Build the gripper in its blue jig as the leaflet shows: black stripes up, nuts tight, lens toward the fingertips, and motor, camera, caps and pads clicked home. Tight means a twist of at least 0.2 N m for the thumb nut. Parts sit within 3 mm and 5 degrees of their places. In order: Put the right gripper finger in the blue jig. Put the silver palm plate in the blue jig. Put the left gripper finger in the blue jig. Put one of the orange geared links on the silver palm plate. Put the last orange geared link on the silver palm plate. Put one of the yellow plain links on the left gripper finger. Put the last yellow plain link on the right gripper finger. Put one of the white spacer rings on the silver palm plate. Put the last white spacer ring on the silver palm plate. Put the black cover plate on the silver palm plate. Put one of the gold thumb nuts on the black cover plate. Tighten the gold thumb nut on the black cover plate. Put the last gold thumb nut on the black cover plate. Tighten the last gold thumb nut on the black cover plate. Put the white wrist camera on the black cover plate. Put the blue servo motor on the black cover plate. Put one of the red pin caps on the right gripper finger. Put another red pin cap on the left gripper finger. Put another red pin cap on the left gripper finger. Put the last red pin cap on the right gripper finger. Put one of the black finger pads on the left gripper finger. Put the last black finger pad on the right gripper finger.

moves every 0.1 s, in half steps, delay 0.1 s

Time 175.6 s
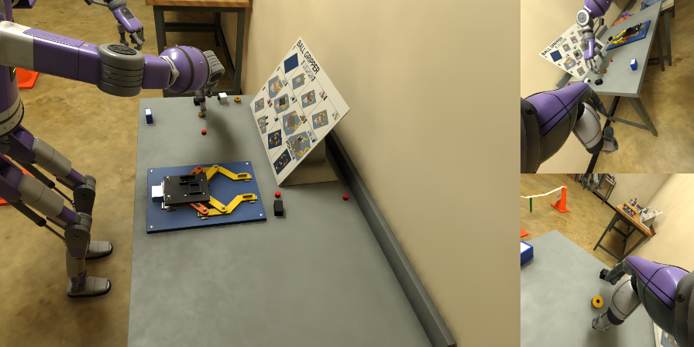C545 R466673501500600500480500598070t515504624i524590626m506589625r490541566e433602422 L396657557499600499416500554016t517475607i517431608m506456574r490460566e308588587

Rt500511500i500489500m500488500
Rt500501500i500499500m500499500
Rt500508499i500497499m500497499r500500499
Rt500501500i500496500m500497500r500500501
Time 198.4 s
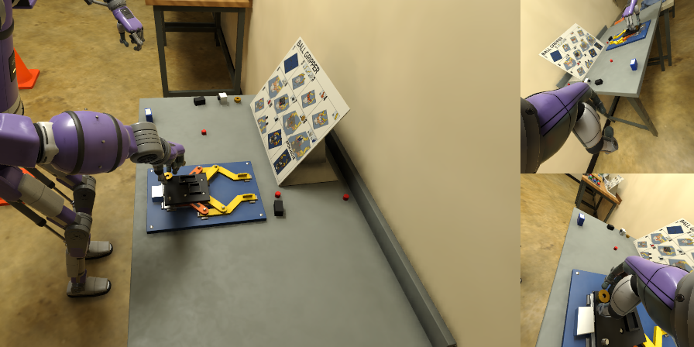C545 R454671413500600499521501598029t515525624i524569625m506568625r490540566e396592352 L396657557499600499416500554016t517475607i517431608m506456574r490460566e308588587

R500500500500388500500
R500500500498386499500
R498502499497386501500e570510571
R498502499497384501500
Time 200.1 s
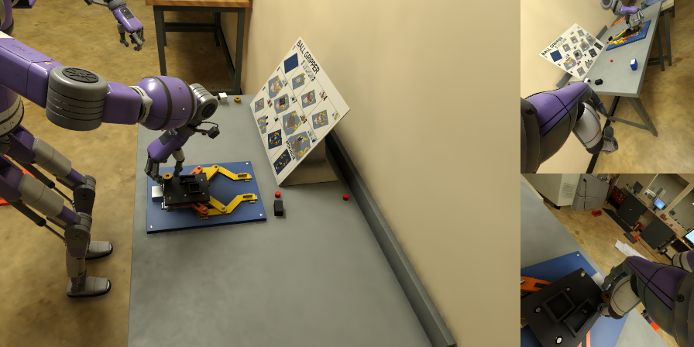C545 R454672413500600500415500447028t515525624i524569625m506568625r490540566e425596384 L396657557499600499416500554016t517475607i517431608m506456574r490460566e308587587

Rt500504500i500496500m500495500
Rt500504500i500496500m500501500
Rt500499500i500496500
Rt499500500i499500500m500498499
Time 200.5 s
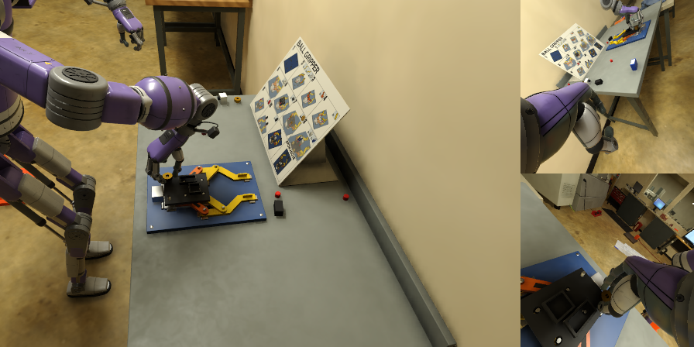C545 R454672413500600500415500447021t515529624i524564625m507566626r490540566e425596384 L396657557499600499416500554016t517475607i517431608m506456574r490460566e308587587

Rt500507498i499497499m500493498r500500499
Rt501514496i499494498m499491497r500500497
R500500500500508500500t501512497m499493498
R500502500500524500500t501513496i499494498m499492497r500500497
R500502500500546500500m500492497r500500497
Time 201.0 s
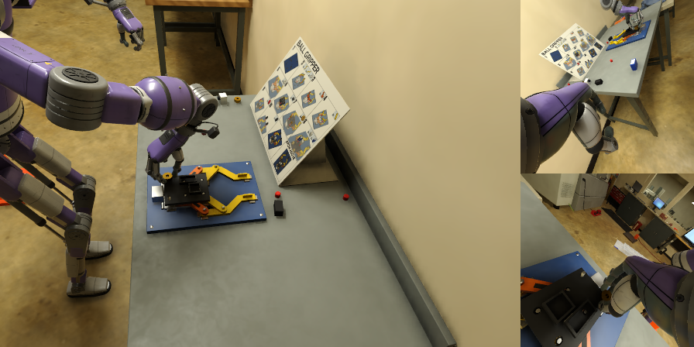C545 R454672413500600500414500449019t515531624i524563625m506565625r490540564e425596384 L396657557499600499416500554016t517475607i517431608m506456574r490460566e308587587

R500500500500568500500t502513496i498494498e492504487
R500500500500584500500t502514496m500492497r500500497
R500502500501598498500i499493498m500491497r500500497
R500502500501606498500t502515496i499492498e467502449
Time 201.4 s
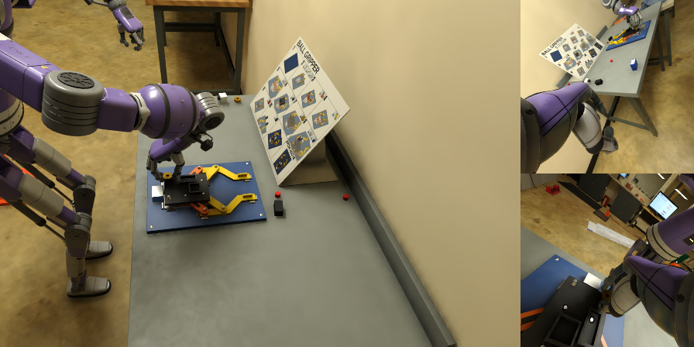C545 R454672413500600499400500504018t515531624i523563625m506565625r490540560e422598379 L396657557499600499416500554016t517475607i517431608m506456574r490460566e308587587

R500500500503608499500t502517495i499491498m500490497r500501498
R500500500502606501500t502518494i498491497m500489496r500501498
R500500500500608500500e440490431
R500502500501606498500r500501499
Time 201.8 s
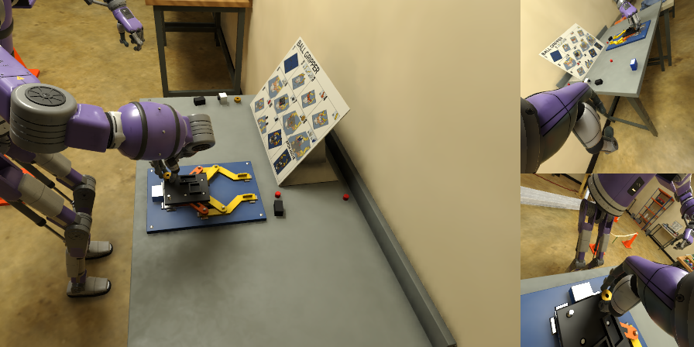C545 R454672413499600499434500575018t515531624i524563625m507564625r490541557e411597365 L396657557499600499416500554016t517475607i517431608m506456574r490460566e308587587

R500502500501608498500
R501500498501602498500
R501502498501596498500m499490496r500501499
R501502498499586497500
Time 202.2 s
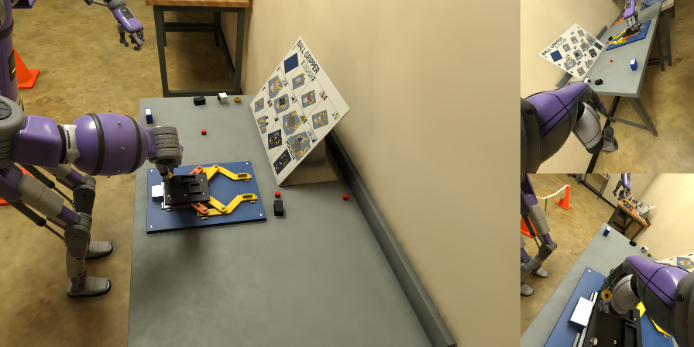C545 R453672413499600499499501600018t515531624i524563625m507564625r490542556e400595355 L396657557499600499416500554016t517475607i517431608m506456574r490460566e308588587

R503502499499572497500
R503502499501560498500
R503502499501556498500
R503502499498554499500
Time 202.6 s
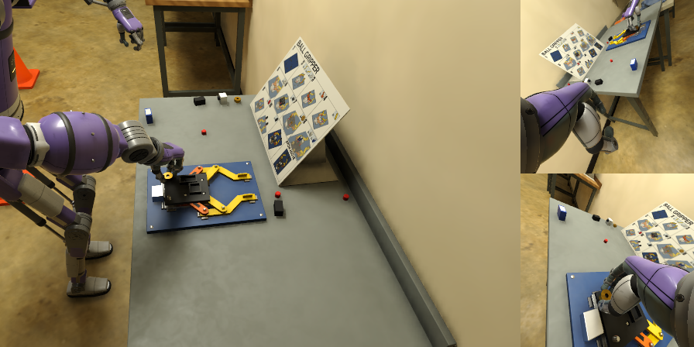C545 R453672413499600500553501585017t516531624i524563625m506564625r490543555e391592350 L396657557499600499416500554016t517475607i517431608m506456574r490460566e308588587

R501502498498556499500
R501502498498556499500t499518494
R502502497498558499500
R503502499500568500500
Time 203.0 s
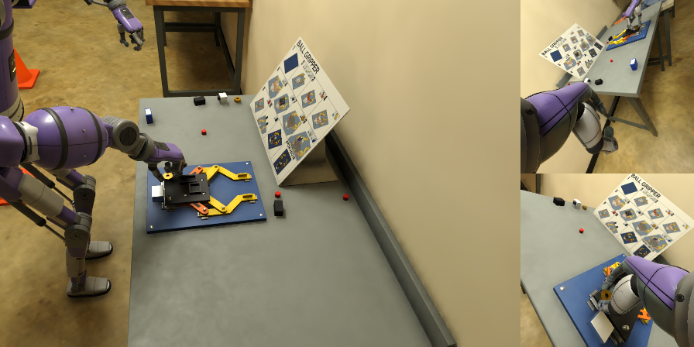C545 R453672413499600500586501551017t516531624i524563625m506564625r490543555e389593349 L396657557499600499416500554016t517475607i517431608m506456574r490460566e308588587

R503502499501582498500e531514518
R504502498499596497500
R504502498498604499500
R504502498499606502500
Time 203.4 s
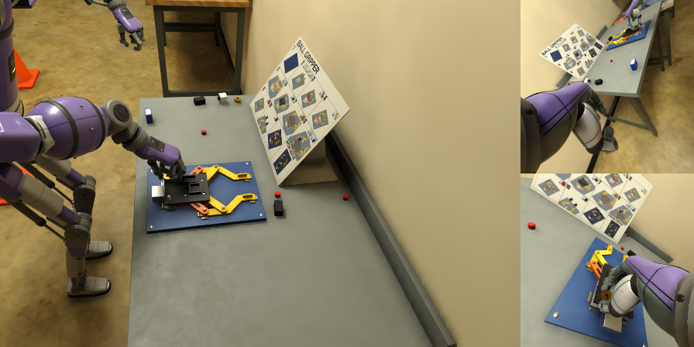C545 R453672414500600501599500488018t515530624i524562625m506563625r490543555e398598354 L396657557499600499416500554016t517475607i517431608m506456574r490460566e308588587

R504502498499606502500e573536564
R502502497497608501500
R501502498497606501500i499494498m500493497
R499502497499598502500e545530562
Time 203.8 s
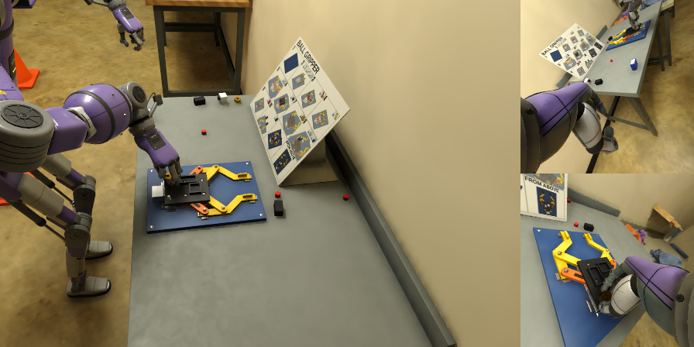C545 R454672414501600501568500426018t514529624i523561624m506562625r490543555e409604364 L396657557499600499416500554016t517475607i517431608m506456574r490460566e308588587

R498502499498578503500
R498500499498550503500t504521493m500492497
R498500499499524502500
hold
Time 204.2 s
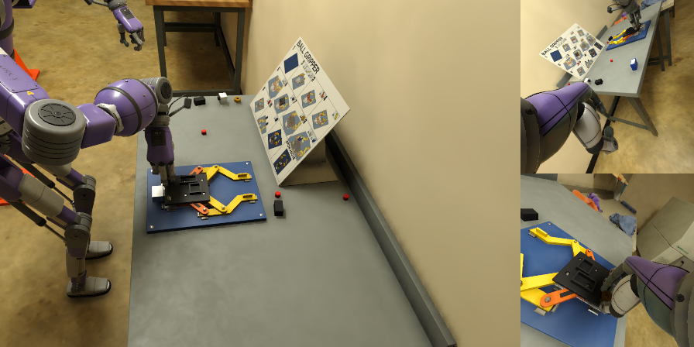C545 R454672414501600500514500401018t513530624i523561624m506563625r490543555e416609375 L396657557499600499416500554016t517475607i517431608m506456574r490460566e308587587

hold
R498502499t502512497i499496499m500495498
R498504499t500502500i500499500m500499500
R498502499t500499500i500501500m500501500
Rt500499500i500502500m500502500
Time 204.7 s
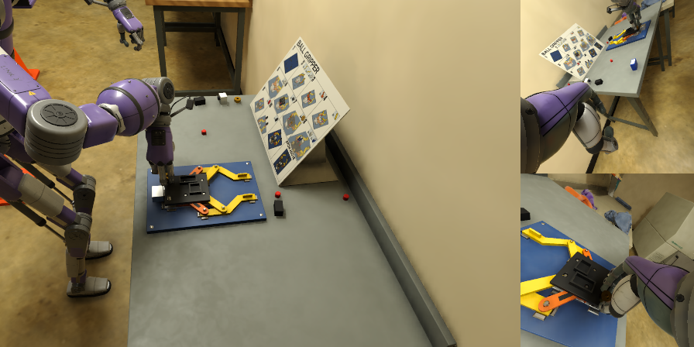C545 R454672414501600500513500401020t513528624i524562625m506564625r490543555e416609375 L396657557499600499416500554016t517475607i517431608m506456574r490460566e308587587

R498500499499494502500t500499500i500502500m500502500
R498498499499484502500t500498500i500503500m500503500
R498494499500462500500t500498499m500503500
R500494500500438500500t500498499
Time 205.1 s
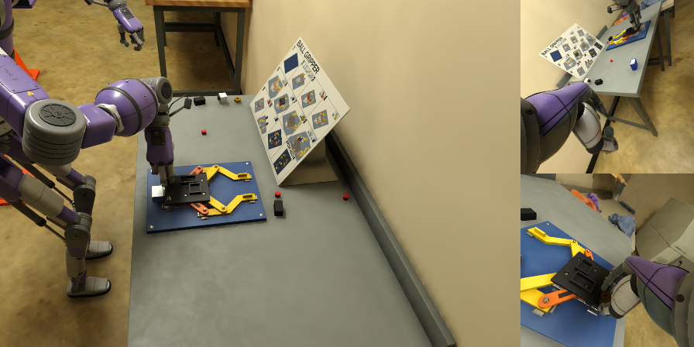C545 R454672413500600500522500402025t513526624i524565625m506567625r490543555e415609374 L396657557499600499416500554016t517475607i517431608m506456574r490460566e308587587

R500496500502414501500t500499500e467466449
R500498500502396501500
R497500501500386500500t501500500i500501500r500498504
R497500501500384500500t501500500i500502500r500499505
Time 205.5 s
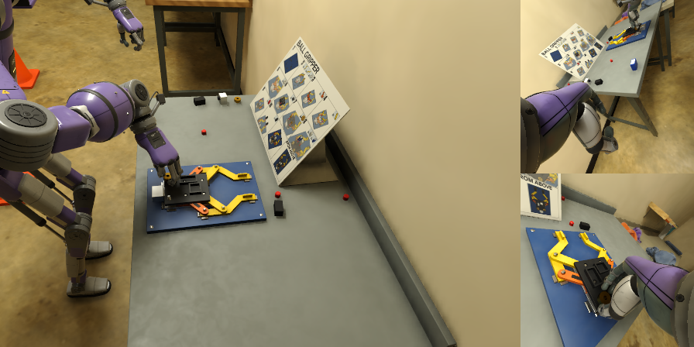C545 R454671413500600500579500439028t513525624i524566625m506568625r490543556e408603364 L396657557499600499416500554016t517475607i517431608m506456574r490460566e308588587

R498500499502386501500t501500500r500500507
R500498500503390499500t501500500r500499506
R500498500503406499500m500501500r500499505
R501498498503422499500i500501500
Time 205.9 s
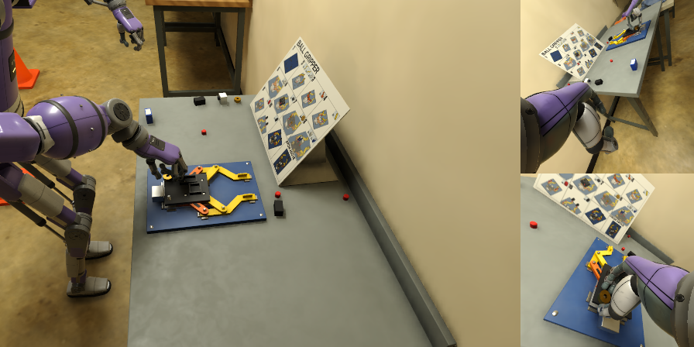C545 R453671413500600499598501518029t514525624i524568625m506568625r490541564e393595351 L396657557499600499416500554016t517475607i517431608m506456574r490460566e308588587

R501500498503428499500
R503500499503434499500
R503498499502442501500
R503498499500444500500r500499501e514490505
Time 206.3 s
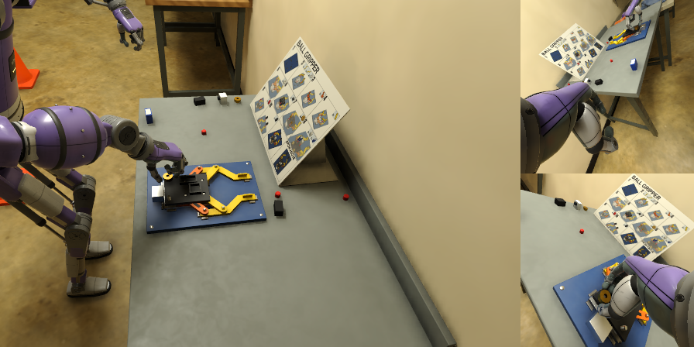C545 R453671413500600499576501565029t515525624i524569625m506569625r490541565e388592348 L396657557499600499416500554016t517475607i517431608m506456574r490460566e308588587

R503498499500442500500
R503498499500438500500
R499500502502432501500
R501500503502428501500
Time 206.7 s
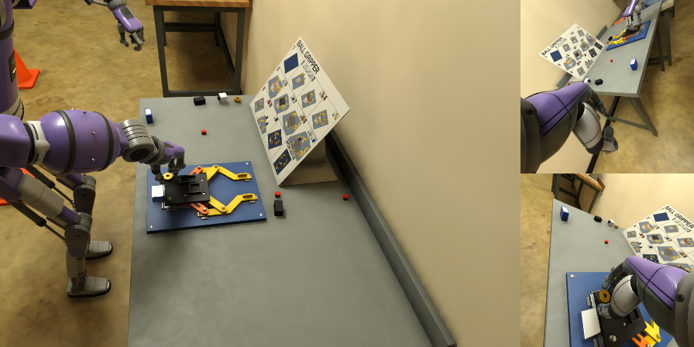C545 R453671413500600499534501594029t515525624i524569625m506569625r490540566e394592351 L396657557499600499416500554016t517475607i517431608m506456574r490460566e308588587

R501500503500418500500e543524529
R499502502500402500500
R500502500500390500500
R502500501500386500500e577518569
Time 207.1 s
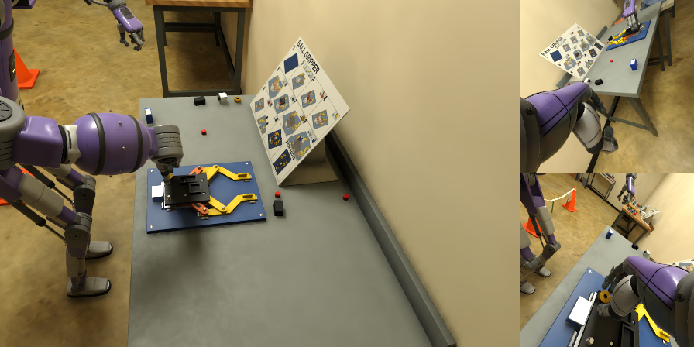C545 R454671413501600500463500593029t515525624i524569625m506569625r490540566e406597360 L396657557499600499416500554016t517475607i517431608m506456574r490460566e308588587

R502500501497386501500
R500500500497386501500e566506574
R500502500497384501500e558496571
R501500498496386499500
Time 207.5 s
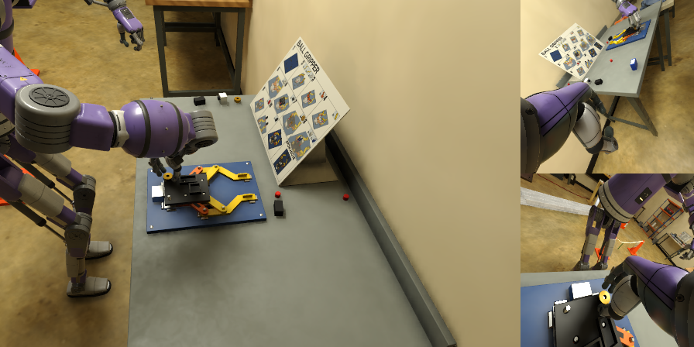C545 R454671413500600501409500542029t515525624i524569625m506569625r490540566e417599372 L396657557499600499416500554016t517475607i517431608m506456574r490460566e308588587

R501500498497388498500
R499502497498398499500e523490535
R499504497497420501500
R501506498496444499500
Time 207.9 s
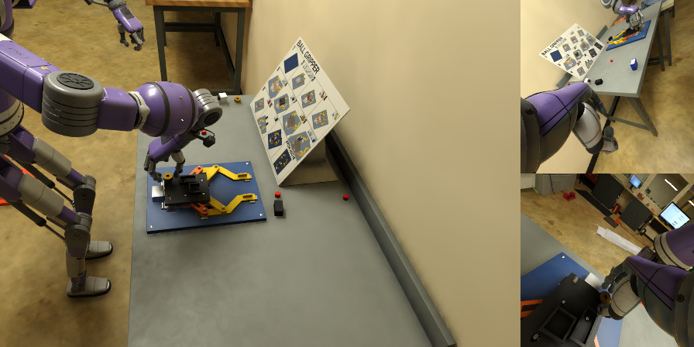C545 R453671413500600501409500459029t515525624i524569625m506569625r490540566e424597383 L396657557499600499416500554016t517475607i517431608m506456574r490460566e308588587

R502506501498470499500
R502502501498488499500
hold
R500500500500500500500
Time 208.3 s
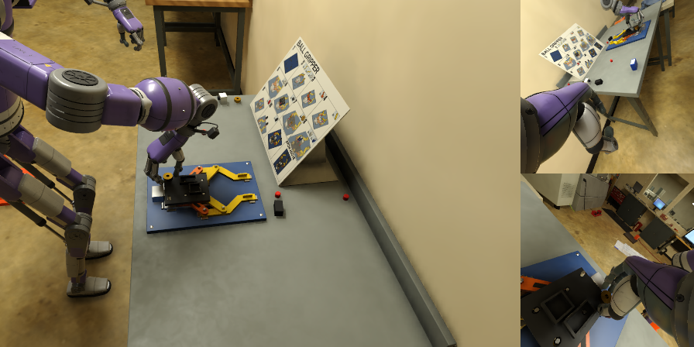C545 R454672413500600500415500447029t515525624i524569625m506569625r490540566e425597384 L396657557499600499416500554016t517475607i517431608m506456574r490460566e308588587

hold
hold
Rt500504500i500497500m500495500
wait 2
Rt500499500i500497500m500495500
